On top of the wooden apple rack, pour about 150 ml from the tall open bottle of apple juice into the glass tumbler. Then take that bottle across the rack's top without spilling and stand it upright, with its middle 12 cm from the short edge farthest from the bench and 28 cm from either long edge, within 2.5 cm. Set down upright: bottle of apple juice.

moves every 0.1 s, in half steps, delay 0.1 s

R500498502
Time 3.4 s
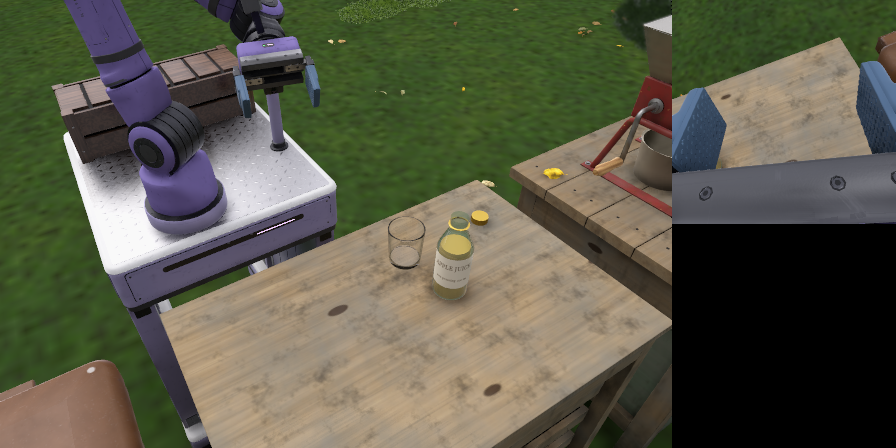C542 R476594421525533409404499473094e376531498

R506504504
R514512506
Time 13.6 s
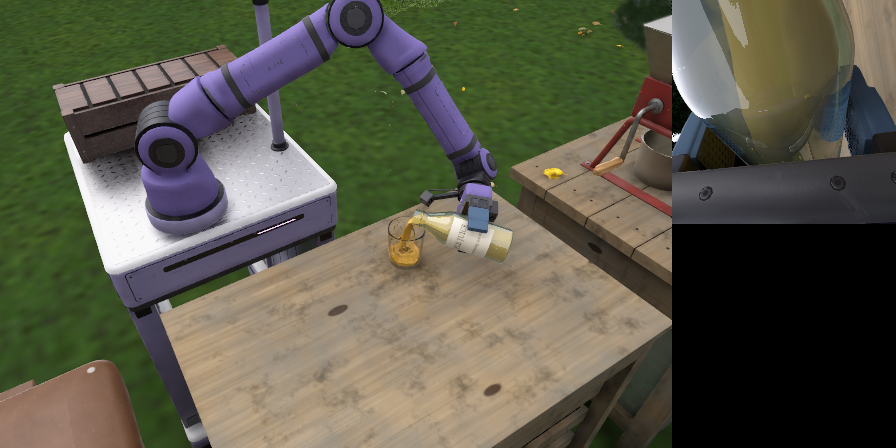C542 R562680436481522404493597524070e506592507

R498494500498500498500
hold
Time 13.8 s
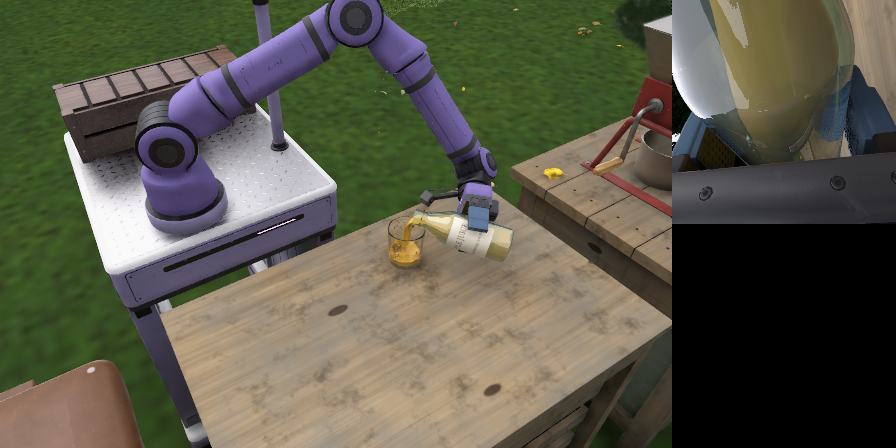C542 R562680435481522404494597523070e506592507

R496492502500500498500
R496492502500500496500
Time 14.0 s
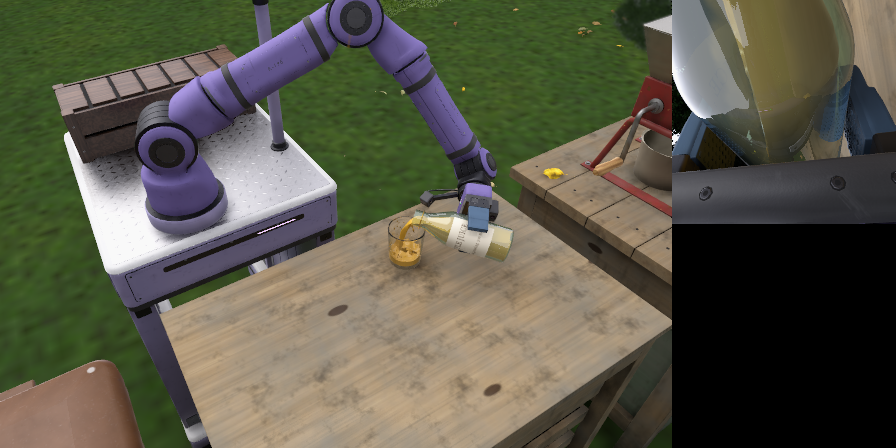C542 R562680435481522404494597523070e505592507

R498492502
hold
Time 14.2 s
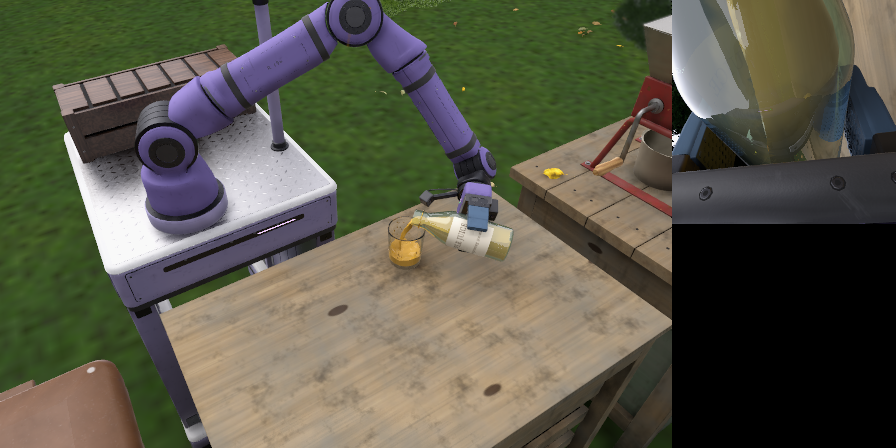C542 R562680435481522404496597523070e505591508

R498492502498502498500
hold
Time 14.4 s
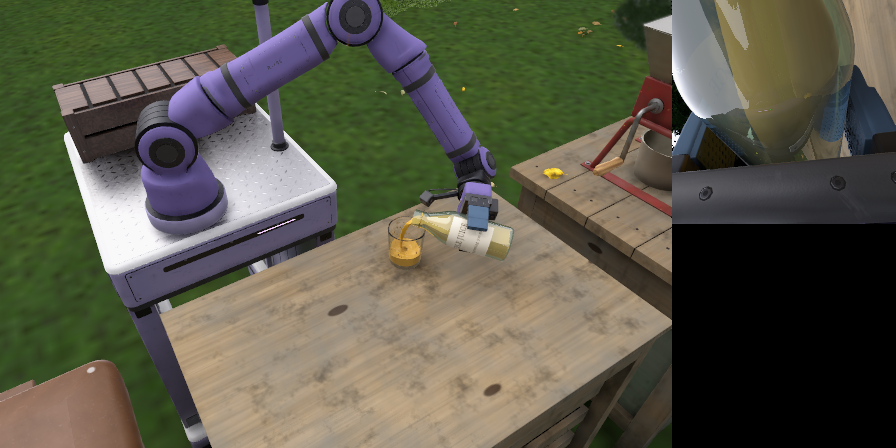C542 R562680435481522404496597523070e505591508

R498492500500500498500
R496492500500498498500
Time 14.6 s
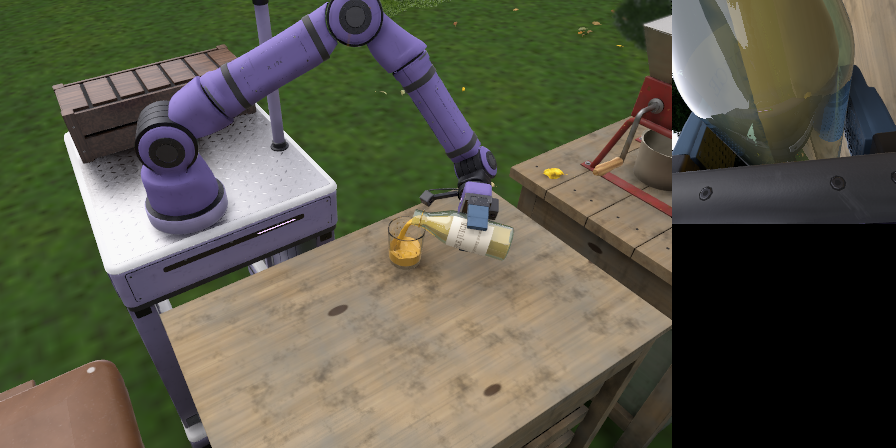C542 R562679435481522404497597523070e505591508

R496492500498500496500
hold
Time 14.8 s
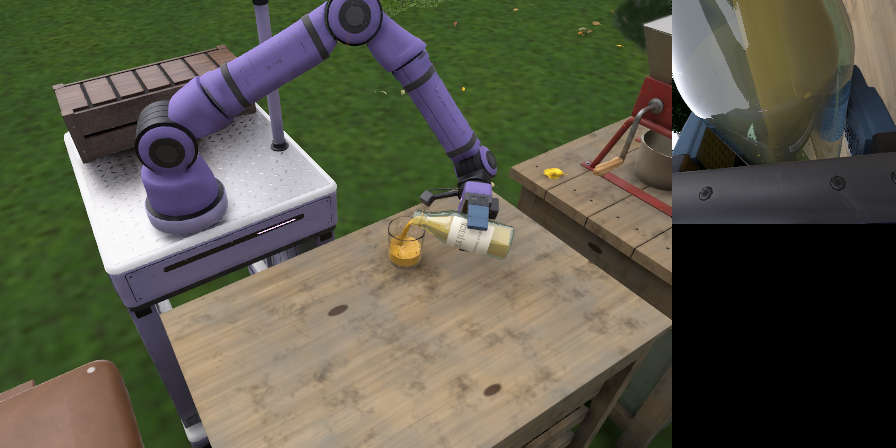C542 R562679435482522404498597523070e505591508

R498492502500500498500
R498492502500500498500
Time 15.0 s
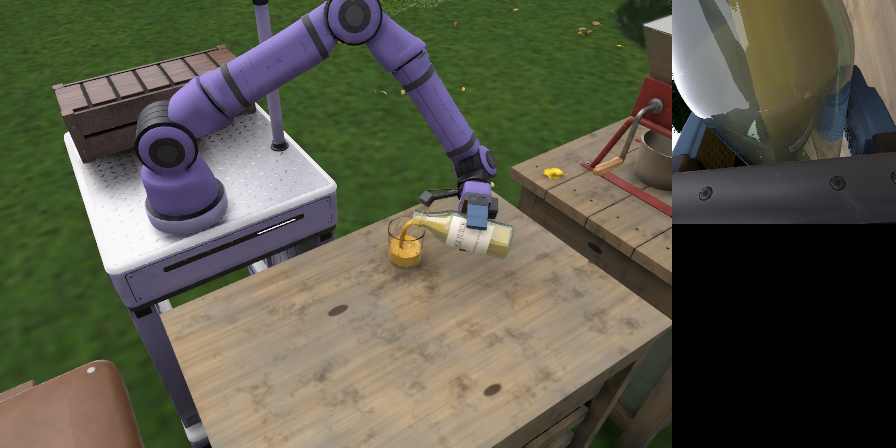C542 R562679435482522404499597522070e505591508

R498492502
R498492502498500498500
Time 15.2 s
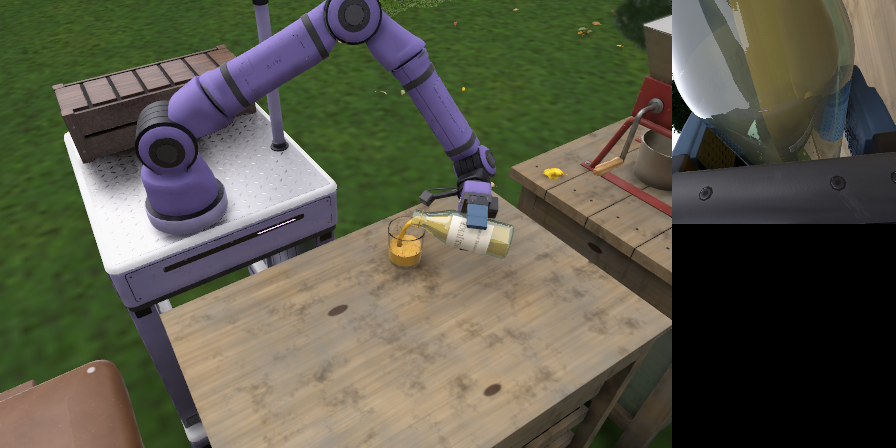C542 R562679435482522404500597522070e505591508

hold
R496492502500500496500
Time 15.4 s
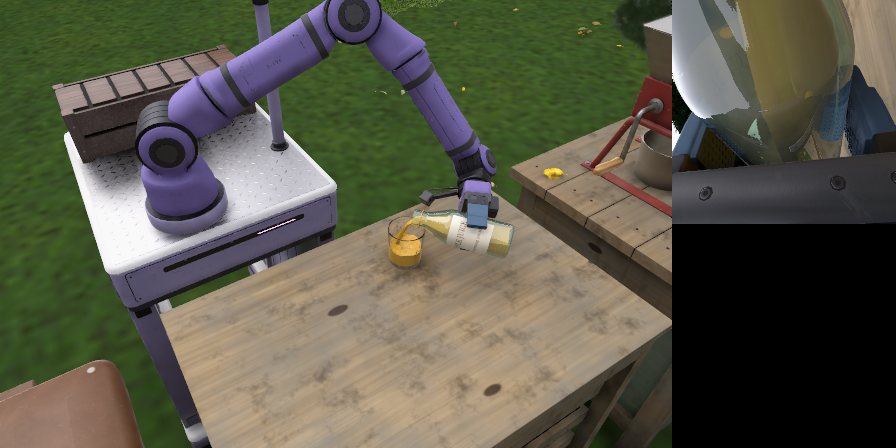C542 R562678436482521404500598522070e505591508

R496494500500500498500
R498500500500500504500
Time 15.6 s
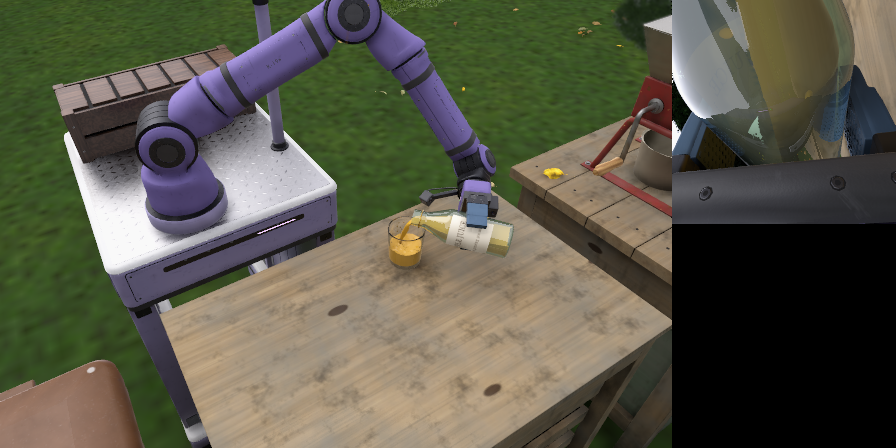C542 R562678436482522404502598522070e504590508

R498508500502500512500
R496512502504500520500
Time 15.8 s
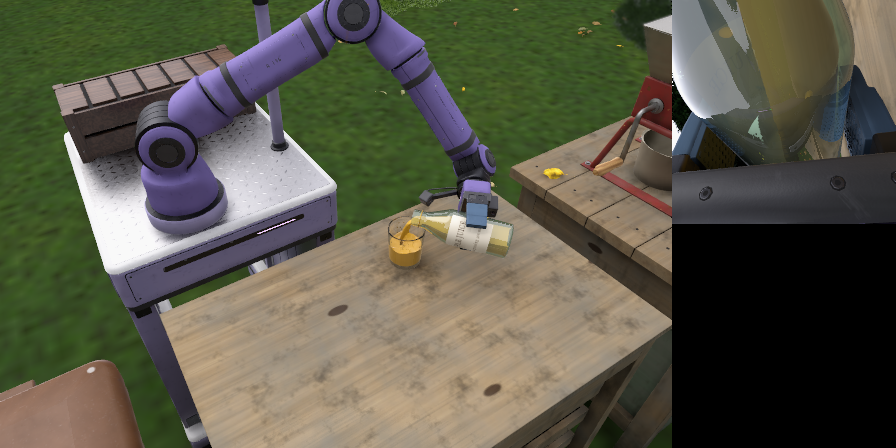C542 R562679435481522404498597523070e505591508

R496518502506500526500
R494520502506498528500
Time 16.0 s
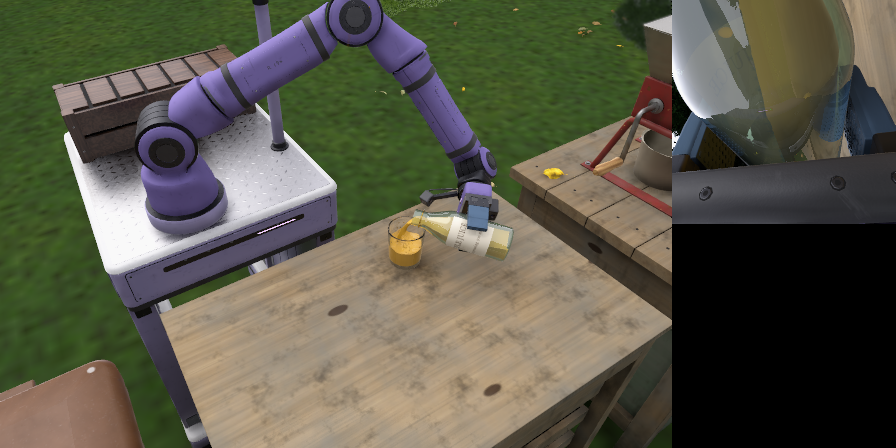C542 R562682436479522405488596525070e506593507

R492518502506498528500
R494512502506498528500
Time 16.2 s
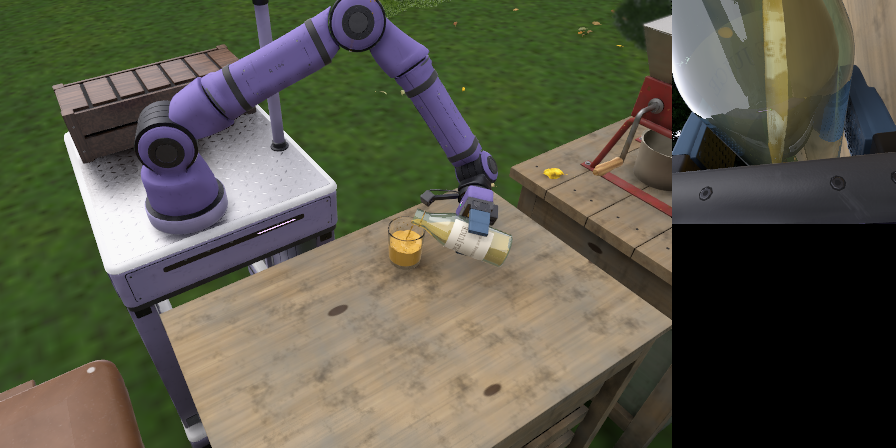C542 R561684436478522405480594526070e507595505

R496506502506498528500
R494496502506498528500
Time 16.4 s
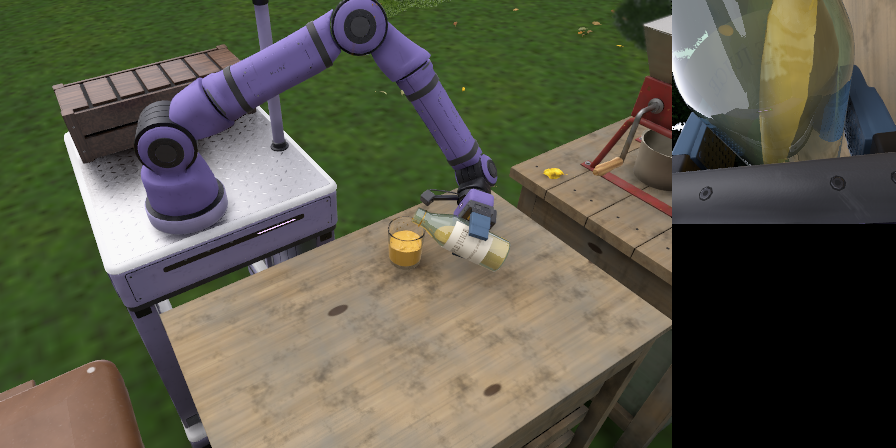C542 R561685436476522405470591529070e508596504

R492488502506498526500
R494490502504500516500
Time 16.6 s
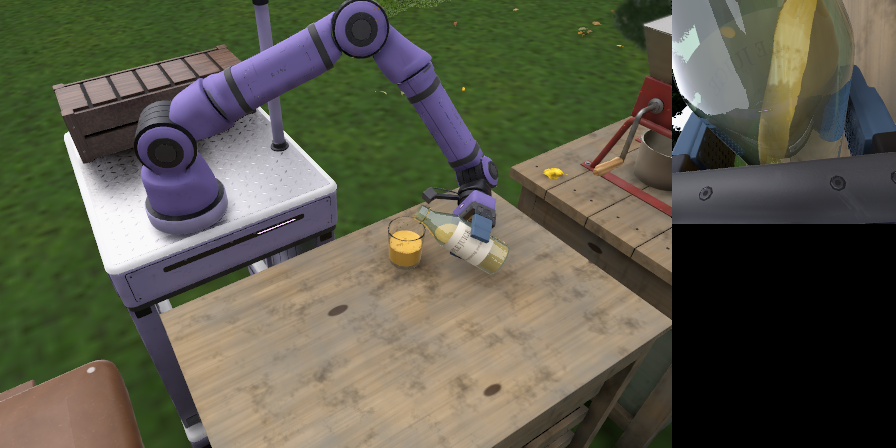C542 R560685436474521406460587530070e508595503

hold
R498496502498500500500
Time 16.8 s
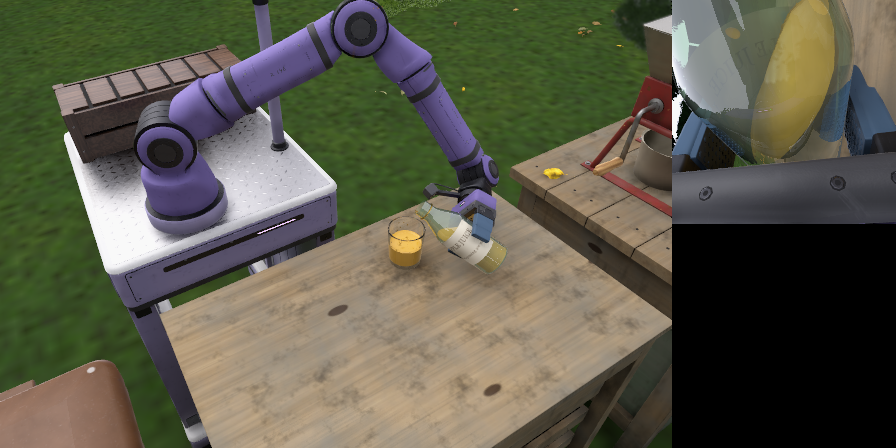C542 R560685436473521406456584532070e508595503

hold
hold
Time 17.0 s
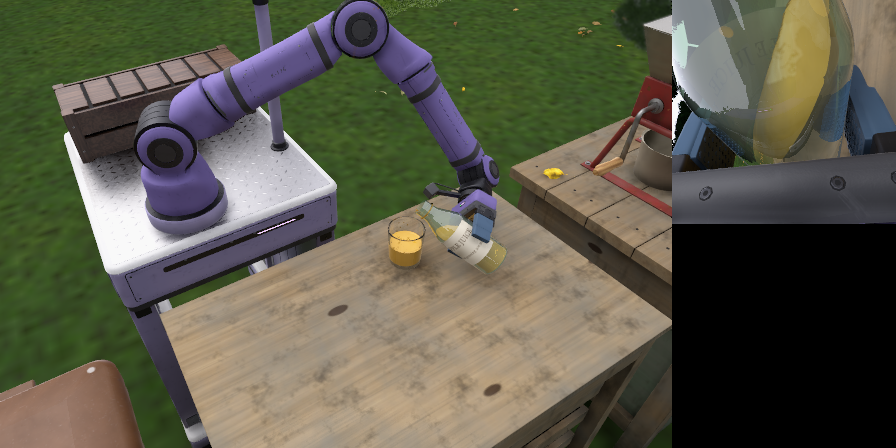C542 R560685436473521406456584531070e508595503

hold
hold
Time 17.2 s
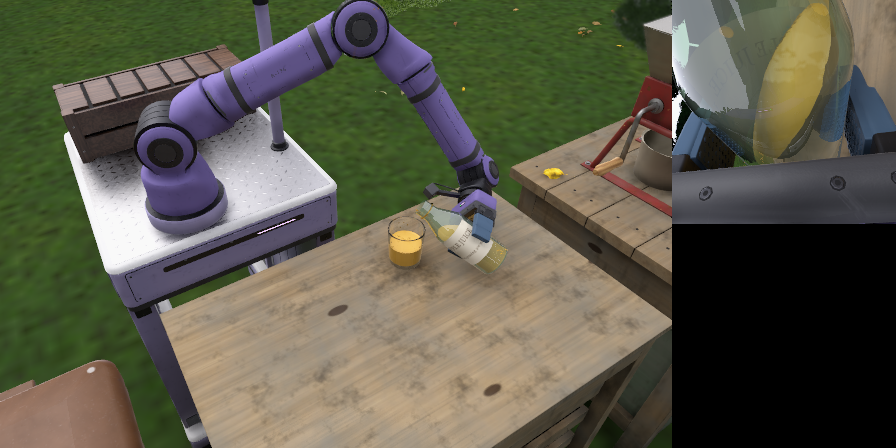C542 R560685436473521406456584531070e508595503

hold
hold
